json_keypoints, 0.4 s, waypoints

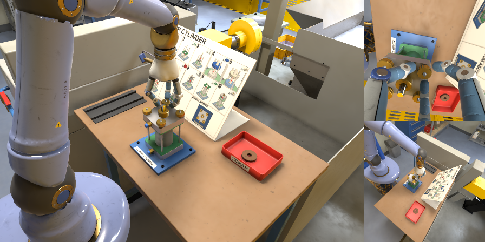R 471 92 164, 0 0 -100, 90 -43 0, 35, tips 0 -26 147, 22 12 147, -22 13 147. Base. Camera 1 -407 646, 57 52 -64, 69 -72 3
{"arm": {"points": [471.6, 92.4, 283.9, 446.4, 103.7, 163.8, 496.2, 80.0, 163.9], "thumb": [0.0, -25.6, 146.9], "index": [22.4, 12.4, 146.7], "middle": [-21.9, 13.1, 146.5]}, "base": [0.0, 0.0, 0.000]}

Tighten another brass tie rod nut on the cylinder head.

{"arm": {"points": [471.3, 92.8, 283.5, 443.9, 88.0, 163.5, 499.0, 96.3, 163.6], "thumb": [0.0, -25.6, 147.0], "index": [22.8, 12.8, 146.9], "middle": [-22.4, 13.3, 146.7]}}
